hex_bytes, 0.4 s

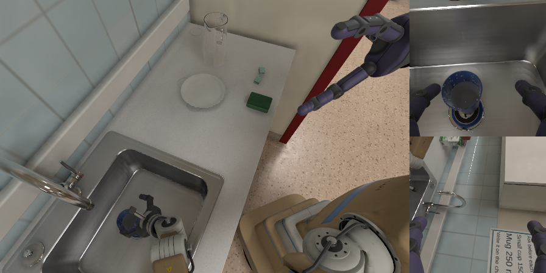R 155 208 208, -92 16 -36, -14 -99 -6, 126, tips 0 -74 146, 0 74 147. L -252 746 126, -69 64 33, 43 0 90, 97, tips 0 57 146, 0 -57 147. Camera 1636, -1 87 49, 100 1 0

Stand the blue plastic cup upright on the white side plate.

8008008008008008000008008008008008008007446F48867D77CE8253A4800800800800800800
